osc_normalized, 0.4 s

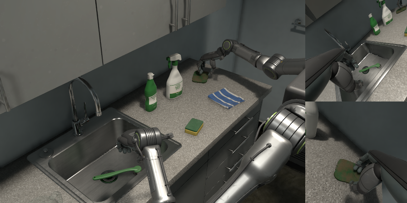R 849 -522 951, 10 1 -99, 97 20 10, 40, tips 18 27 148, 25 85 149, 5 85 149, -15 85 145, -33 88 130. L 581 390 1064, 16 -6 -98, -92 34 -17, 44, tips 18 -25 148, 25 -86 149, 5 -86 149, -15 -87 145, -33 -90 130. Camera -124 1068 1963, 56 -62 -55, -75 -66 -2

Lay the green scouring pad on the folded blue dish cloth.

[0.005, -0.014, -0.131, -0.004, 0.003, 0.064, 0.30, 0.000, 0.000, 0.000, 0.000, 0.000, 0.000, 0.000, 0.000, 0.000, 0.000, 0.000, 0.000, 0.000, 0.000, 0.000, 0.000, 0.000, 0.000, 0.000, 0.000, 0.000, 0.23, 0.000, 0.000, 0.000, 0.000, 0.000, 0.000, 0.000, 0.000, 0.000, 0.000, 0.000, 0.000, 0.000, 0.000, 0.000]
